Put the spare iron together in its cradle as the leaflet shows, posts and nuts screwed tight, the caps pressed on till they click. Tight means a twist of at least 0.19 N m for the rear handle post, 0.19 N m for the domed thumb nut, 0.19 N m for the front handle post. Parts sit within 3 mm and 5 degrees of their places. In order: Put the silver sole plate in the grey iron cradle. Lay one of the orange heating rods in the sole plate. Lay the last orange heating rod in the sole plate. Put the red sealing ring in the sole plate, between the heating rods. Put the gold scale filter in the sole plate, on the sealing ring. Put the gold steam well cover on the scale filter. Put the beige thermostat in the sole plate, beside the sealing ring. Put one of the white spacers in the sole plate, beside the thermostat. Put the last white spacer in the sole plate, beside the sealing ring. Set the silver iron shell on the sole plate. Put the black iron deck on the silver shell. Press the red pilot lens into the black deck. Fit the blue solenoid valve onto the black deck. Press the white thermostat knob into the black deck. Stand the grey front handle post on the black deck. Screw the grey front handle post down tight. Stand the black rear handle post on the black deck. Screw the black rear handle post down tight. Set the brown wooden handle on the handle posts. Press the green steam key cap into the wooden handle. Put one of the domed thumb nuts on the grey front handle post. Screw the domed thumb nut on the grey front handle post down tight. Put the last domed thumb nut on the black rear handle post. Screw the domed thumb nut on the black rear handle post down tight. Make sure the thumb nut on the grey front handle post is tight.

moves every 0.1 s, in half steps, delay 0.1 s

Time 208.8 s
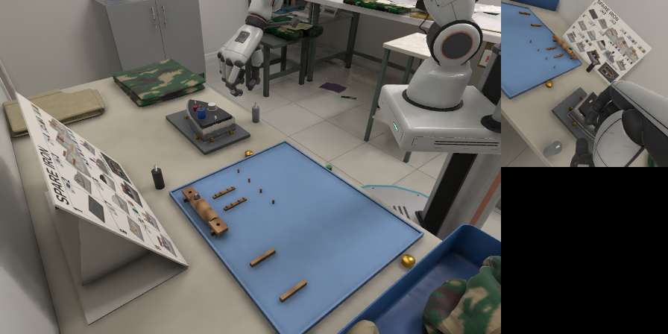C538 R494618489498600500440499420015t524541654i524592656m509561605r486557594l469556583e593496493

R518532503500494496500l501499501
hold
hold
Rt500499500i500501500
R504502500t500498500i500502500
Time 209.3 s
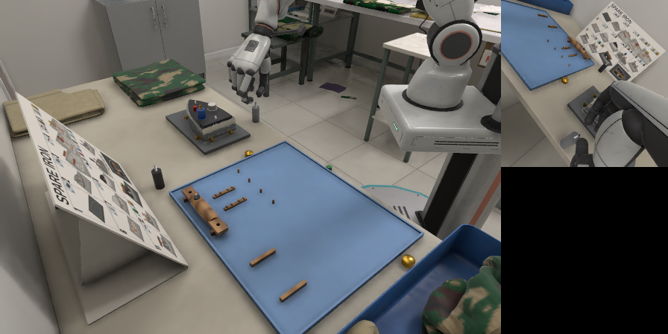C538 R497623490500600500443500418015t524541654i524592656m509562605r486557594l470555584e591497494

R506506502
R506510502
R504510500
R502510500
R500508500
